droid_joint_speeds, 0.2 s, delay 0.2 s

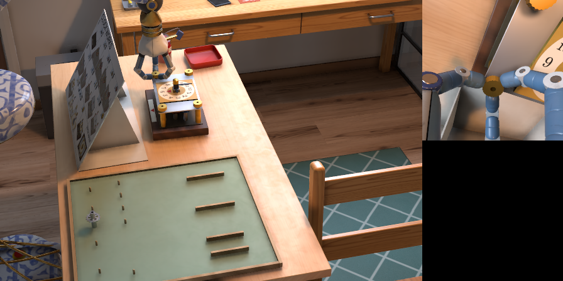R joints -28 51 -18 83 19 49 102, 582 151 88, 0 0 -100, -14 -99 0, 21, tips 0 -19 133, 16 10 133, -15 9 133. Torso joints 583. Base. Camera 428 -1663 1183, 14 79 -59, 98 -19 -2

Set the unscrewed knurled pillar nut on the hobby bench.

[0.33, -0.05, 0.51, 0.01, -0.55, -0.05, -1.91, 0.97, 0.000, 0.014, -0.007, -0.012, -0.012, -0.011, 0.014, -0.006, -0.011, 0.000, 0.000, 0.000, 0.00]
